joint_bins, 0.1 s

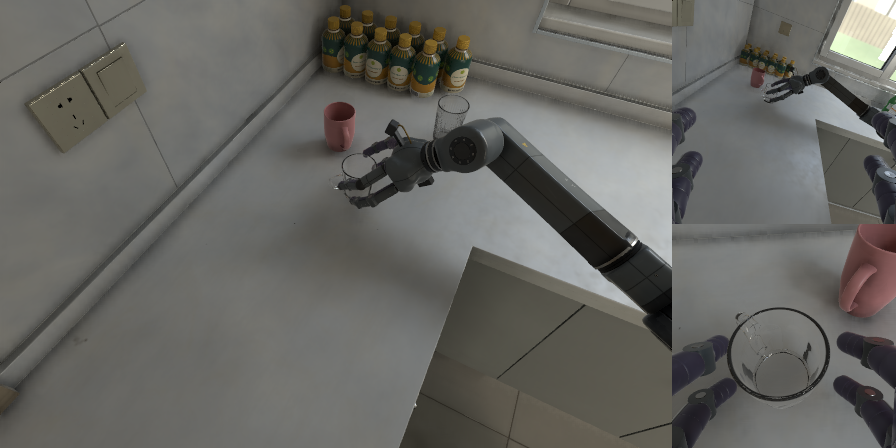R joints -10 42 32 91 -120 57 -113, 650 -610 56, 75 -3 -66, -4 -100 0, 94, tips 22 -57 176, 22 57 176, -22 57 176, -22 -56 176. L joints 32 28 -8 91 -73 88 -132, 614 89 320, 2 -98 -22, -95 -8 30, 151, tips 22 88 176, 22 -88 176, -22 -88 176, -22 88 176. Torso joints 579. Camera 429 -50 686, 27 -53 -80, -89 -46 0

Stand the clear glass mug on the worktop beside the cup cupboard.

129 128 127 128 127 128 129 142 128 135 128 128 122 128 128 121 128 128 135 128 128 128 128 128 128 128 128 255 128 128 128 128 128 128 128 128 128 128 128 128 128
